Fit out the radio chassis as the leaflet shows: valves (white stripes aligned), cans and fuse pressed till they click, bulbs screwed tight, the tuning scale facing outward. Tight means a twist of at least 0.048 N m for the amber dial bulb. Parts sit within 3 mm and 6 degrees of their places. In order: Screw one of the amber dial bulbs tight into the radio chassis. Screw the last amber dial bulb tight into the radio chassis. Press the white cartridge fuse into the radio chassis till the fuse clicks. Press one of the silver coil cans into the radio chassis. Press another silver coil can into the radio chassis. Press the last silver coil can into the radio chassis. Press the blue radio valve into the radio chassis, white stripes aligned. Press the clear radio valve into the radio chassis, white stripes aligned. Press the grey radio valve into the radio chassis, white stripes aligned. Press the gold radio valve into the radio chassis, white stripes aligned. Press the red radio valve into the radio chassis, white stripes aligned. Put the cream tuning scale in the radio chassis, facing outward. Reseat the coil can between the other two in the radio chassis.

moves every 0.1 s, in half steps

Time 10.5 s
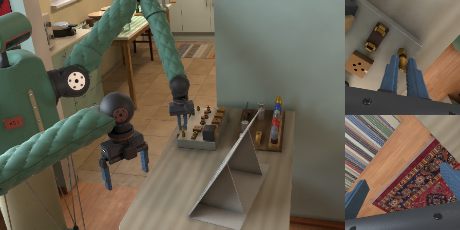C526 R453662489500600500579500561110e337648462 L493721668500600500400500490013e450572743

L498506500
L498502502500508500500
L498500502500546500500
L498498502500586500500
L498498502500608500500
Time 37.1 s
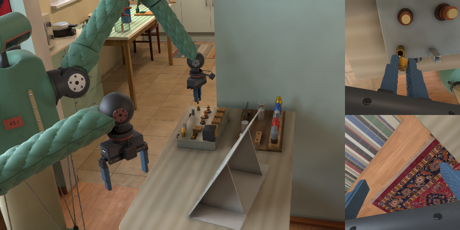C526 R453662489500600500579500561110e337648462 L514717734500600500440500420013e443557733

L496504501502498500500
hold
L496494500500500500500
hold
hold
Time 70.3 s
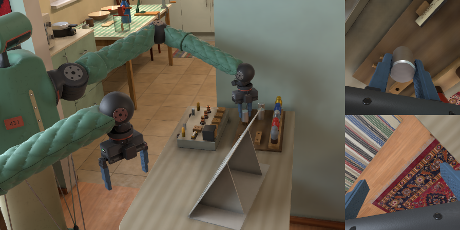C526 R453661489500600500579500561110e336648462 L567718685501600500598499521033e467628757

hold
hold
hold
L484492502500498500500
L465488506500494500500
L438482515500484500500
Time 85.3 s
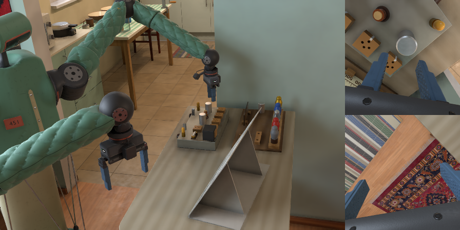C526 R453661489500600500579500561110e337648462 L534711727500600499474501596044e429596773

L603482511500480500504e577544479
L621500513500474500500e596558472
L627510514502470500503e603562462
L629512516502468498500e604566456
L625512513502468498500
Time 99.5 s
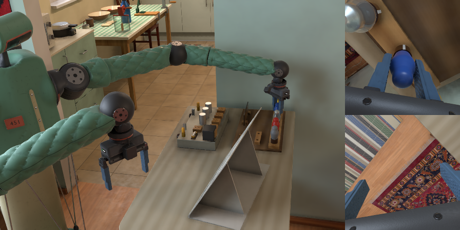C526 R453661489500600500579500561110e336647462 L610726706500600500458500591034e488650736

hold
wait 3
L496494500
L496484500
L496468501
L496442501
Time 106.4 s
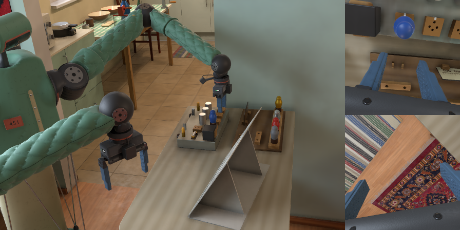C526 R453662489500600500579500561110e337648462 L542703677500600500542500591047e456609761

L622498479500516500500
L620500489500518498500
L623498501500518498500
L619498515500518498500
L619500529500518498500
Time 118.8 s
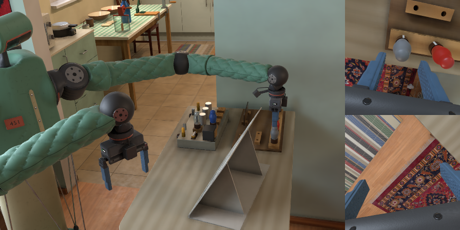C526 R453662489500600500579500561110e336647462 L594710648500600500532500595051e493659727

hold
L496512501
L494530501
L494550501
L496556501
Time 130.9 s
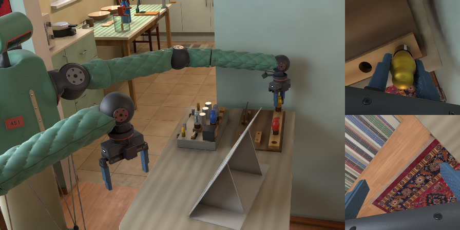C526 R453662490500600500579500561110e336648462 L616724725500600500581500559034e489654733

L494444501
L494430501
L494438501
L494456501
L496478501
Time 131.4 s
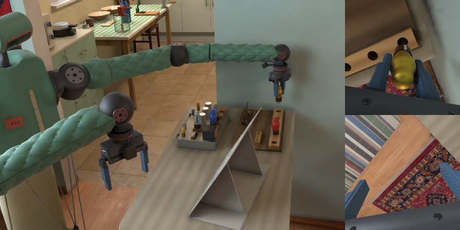C526 R453661489500600500579500561110e336648462 L616712725500600500581500559034e489651735

L496490501
hold
hold
hold
hold
L492494501
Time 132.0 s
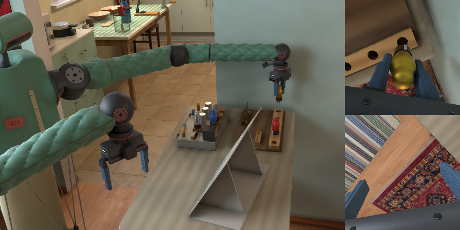C526 R453662490500600500579500561110e336648462 L616711725500600500581500559034e489651734

hold
L492494503
hold
hold
hold
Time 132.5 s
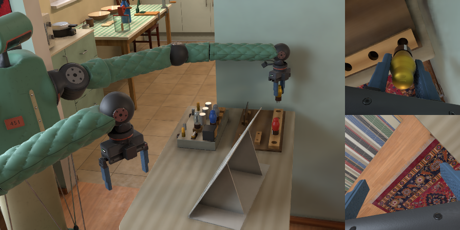C526 R453662490500600500579500561110e336648462 L616711725500600500581500559034e488650735

L486484498
L474474497500498498500
L446470493500492498500
L419472488500484498500e457428553
L394478481498478500500
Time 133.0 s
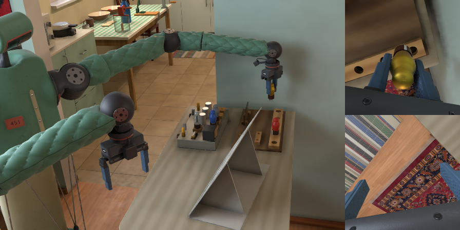C526 R453661490500600500579500561110e336648462 L603707723501600501576498565034e480636745

L378488477496472500500
L368496476498466500500
L372498476498464502500
L372498476498462502500
L372498476498462502500
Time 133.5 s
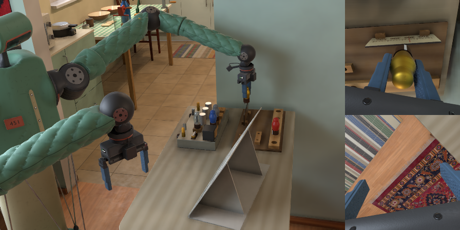C526 R453662489500600500579500561110e336648462 L571707717502600501552498586034e460610759

L368496476498462500500
L370498476498466500500
L382504477498472502500
L396512479498478502500
L429518485498486502500
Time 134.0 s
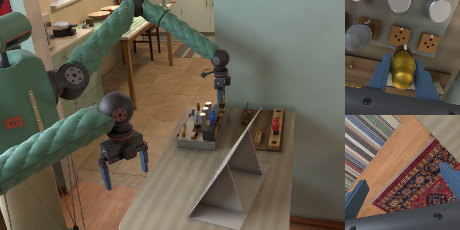C526 R453661489500600500579500561110e336648462 L541709711502600500528499596034e442594764

L461522493
L482516498500498500500
hold
hold
hold
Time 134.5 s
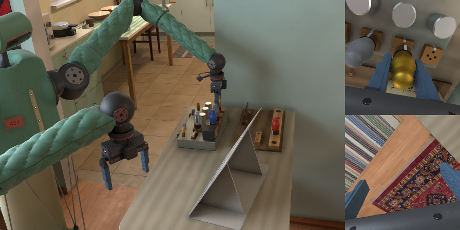C526 R453662490500600500579500561110e337648462 L538712710502600500526500596034e441592764

hold
L498496500
L502498500
hold
L500496500
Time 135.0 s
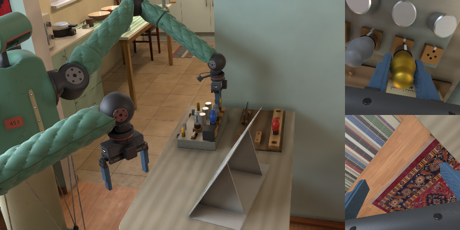C526 R453662490500600500579500561110e337648462 L538712710501600500526499596034e441593764

hold
hold
L496502500500498500500
L496508500
L498512500
L498514500
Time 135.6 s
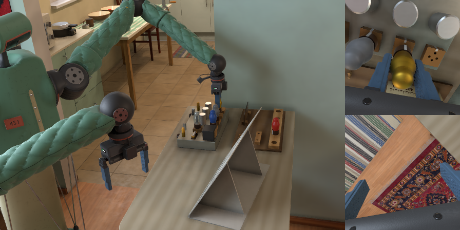C526 R453662489500600500579500561110e337648462 L538714710501600500525500597034e442593764

L498514502
L498512502
L498512500
L496510500
L496506500
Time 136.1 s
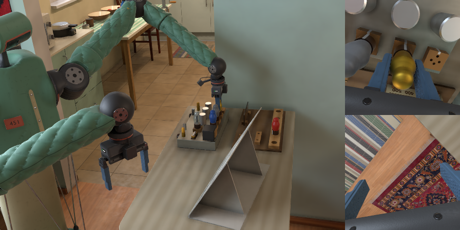C526 R453661489500600500579500561110e337648462 L539718710502600500525500597034e444595764

hold
hold
L496500501
L496494501
hold
hold
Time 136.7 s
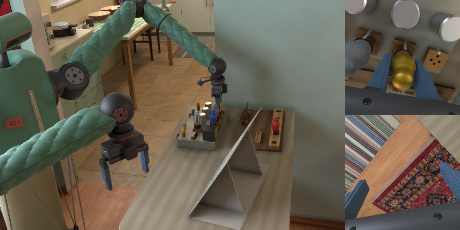C526 R453662490500600500579500561110e337648462 L539718710501600500525500597034e444595764

hold
L496494500500500502514
L496494500500500502513
L496494500500500500500
hold
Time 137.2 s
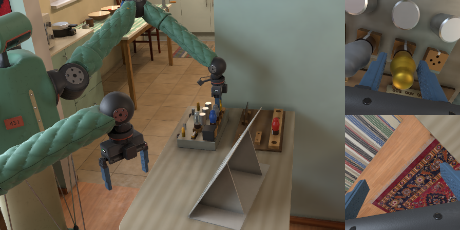C526 R453661489500600500579500561110e336648462 L538717710501600500525500597046e444594764

L498488502
L498476502
L502458498
L511442495
L531442490
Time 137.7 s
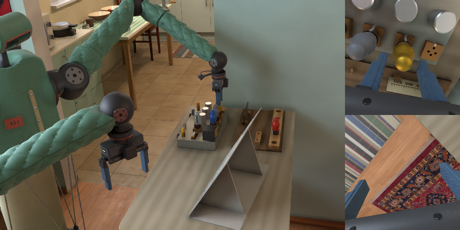C526 R453661490500600500579500561110e336648462 L540708710501600500525500597047e441593764

L563454482
L590474471500502500504
L607490465
L612498457500502500500
L609498449
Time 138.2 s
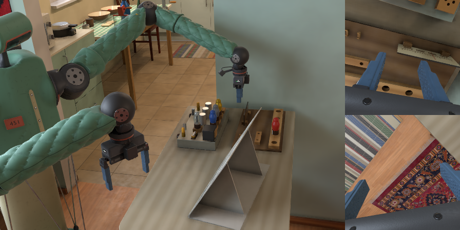C526 R454662490500600500579500561110e337648462 L566704701500600499527501596051e457604758

L603498436502502498500
L592498425502502498500
L585500414500502498500
L578500409500502498500
L568504410
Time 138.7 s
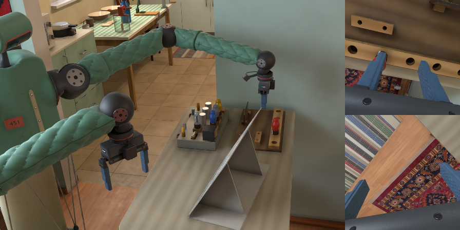C526 R453662489500600500579500561110e336648462 L590705680500600500528500596051e479629745

L559512417500502498500
L545518431
L525520457
L510514481
L500504496
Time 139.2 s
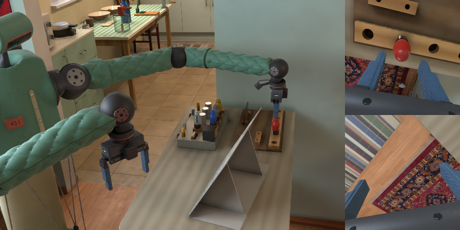C526 R453662490500600500579500561110e336648462 L599710667500600500529500596051e489652734

hold
hold
L498498500500500500500
hold
hold
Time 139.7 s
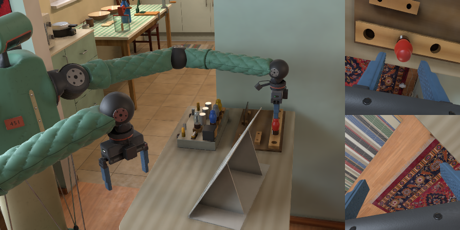C526 R453662489500600500579500561110e336648462 L599710667500600500529500596051e490653733

hold
hold
L493492505
hold
hold
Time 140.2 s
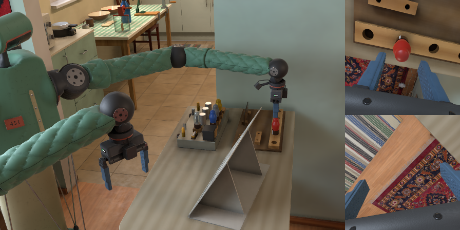C526 R453661490500600500579500561110e336648462 L599710668500600500529500596051e489652734

hold
L496514501
L496532501
L496550501
L498558502
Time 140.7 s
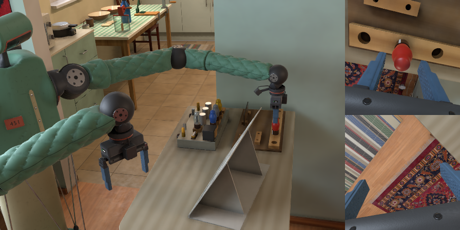C526 R453662489500600500579500561110e336648462 L599718668500600500529500596051e489654733

L496552501
L496540501500500500473
L496518501
L496504501
hold
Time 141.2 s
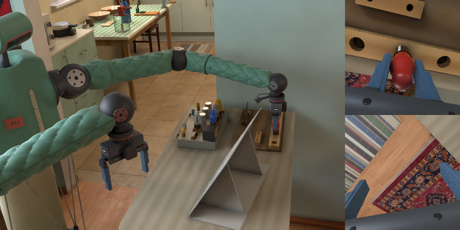C526 R453662489500600500579500561110e336648462 L599726668500600500529500596034e490656733

hold
L498496502
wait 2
L496494501
L496484501
L496468501
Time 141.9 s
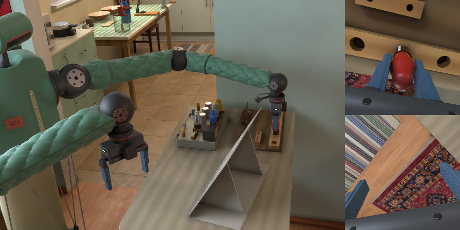C526 R453662490500600500579500561110e336648462 L599725668500600500529500596034e490656733

L498442502
L498428502
L496436501
L496456501
L498476502
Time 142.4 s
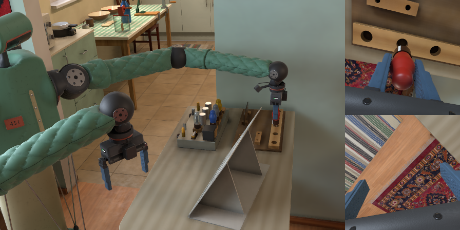C526 R453661489500600500579500561110e336648462 L599712668500600500529500596034e489653734

hold
L496496501
hold
hold
hold
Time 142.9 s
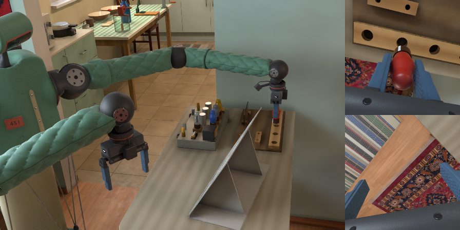C526 R453662490500600500579500561110e336648462 L599711668500600500529500596034e489653734

L496496500
L496498500
hold
hold
hold
L486492512500502500500
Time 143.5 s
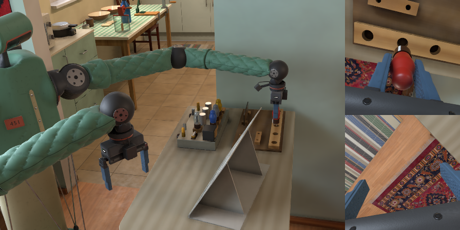C526 R453662490500600500579500561110e336648462 L599711667500600500529500596034e489653733

L473492527500504500500
L449486550500510498500
L431484570500514500500e455404553
L417478586498520500500
L410480590498526500500
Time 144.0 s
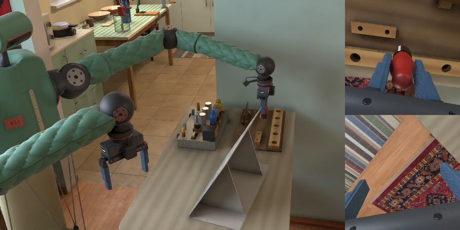C526 R453661490500600500579500561110e336647462 L585710681500600500539499592034e478628746

L408482593500528502500
L410482594500530502500
L407482597500532502500
L408482595500530502500
L408484595500528500500
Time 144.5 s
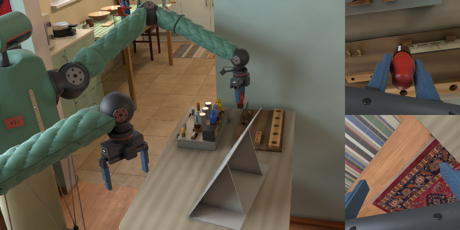C526 R453662490500600500579500561110e336647462 L561706706500600500562500578034e455602759

L408486591500526500500
L420500581500522500500
L436518565500516502500
L461530540
L482532518500504500500
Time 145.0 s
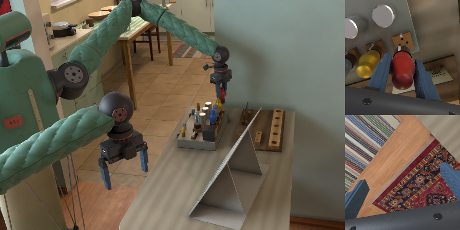C526 R453661490500600500579500561110e336647462 L543709725500600500575500567034e439594767

L493520507
L496504503500500500500
hold
hold
hold
